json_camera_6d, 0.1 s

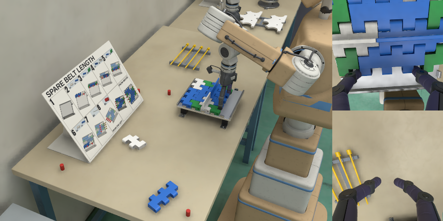R 304 -354 1808, 0 79 61, 79 37 -49, 24, tips 0 -21 146, 0 20 146. L 242 -47 1529, 1 77 63, 42 -58 70, 90, tips 0 54 146, 0 -53 147. Base. Camera 1830, 0 -79 -61
{"right": {"position": [0.304, -0.354, 1.808], "rotation": [0.618, -0.480, 0.623, 0.786, 0.375, -0.491], "gripper": 0.024, "thumb": [0.000, -0.021, 0.146], "index": [0.000, 0.020, 0.146]}, "left": {"position": [0.242, -0.047, 1.529], "rotation": [-0.908, -0.256, 0.331, 0.418, -0.580, 0.699], "gripper": 0.090, "thumb": [0.000, 0.054, 0.146], "index": [0.000, -0.053, 0.147]}, "base": [0.000, 0.000, 0.000]}

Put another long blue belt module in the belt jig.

{"right": {"position": [0.304, -0.353, 1.807], "rotation": [0.618, -0.481, 0.622, 0.786, 0.375, -0.491], "gripper": 0.024, "thumb": [0.000, -0.021, 0.146], "index": [0.000, 0.020, 0.146]}, "left": {"position": [0.243, -0.045, 1.531], "rotation": [-0.908, -0.257, 0.331, 0.419, -0.580, 0.699], "gripper": 0.075, "thumb": [0.000, 0.029, 0.144], "index": [0.000, -0.018, 0.143]}, "base": [0.000, 0.000, 0.000]}
